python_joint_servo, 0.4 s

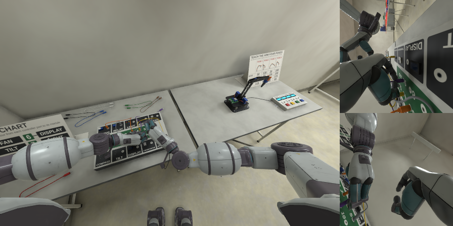R joints 53 39 -96 121 -76 -55 85, 498 105 190, 87 35 -34, 11 54 84, 5, tips 24 40 133, 27 77 136, 9 54 93. L joints 41 71 -73 119 -22 1 9, 507 191 68, 78 -21 -58, 21 98 -7, 0, tips 21 -46 133, 28 -69 134, 9 -54 86. Torso joints 546. Base. Head 0 51. Camera 133 0 740, 63 0 -78, 0 -100 0
right.servo_j([0.919, 0.675, -1.684, 2.116, -1.332, -0.967, 1.481])
right.gripper.move(0.005)
right.move_thumb(0.024, 0.040, 0.133)
right.move_index(0.027, 0.077, 0.136)
right.move_middle(0.009, 0.054, 0.093)
left.servo_j([0.710, 1.232, -1.280, 2.081, -0.387, 0.024, 0.158])
left.gripper.move(0.000)
left.move_thumb(0.021, -0.046, 0.133)
left.move_index(0.028, -0.069, 0.134)
left.move_middle(0.009, -0.054, 0.086)
torso.move(0.546)
base.move(0.000, 0.000, 0.000)
head.move(0.000, 0.888)

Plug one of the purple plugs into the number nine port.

right.servo_j([0.922, 0.675, -1.682, 2.117, -1.328, -0.965, 1.478])
right.move_middle(0.009, 0.054, 0.092)
left.servo_j([0.693, 1.225, -1.262, 2.073, -0.390, 0.029, 0.152])
left.move_thumb(0.025, -0.057, 0.127)
left.move_index(0.029, -0.059, 0.130)
left.move_middle(0.009, -0.054, 0.084)
head.move(-0.001, 0.885)
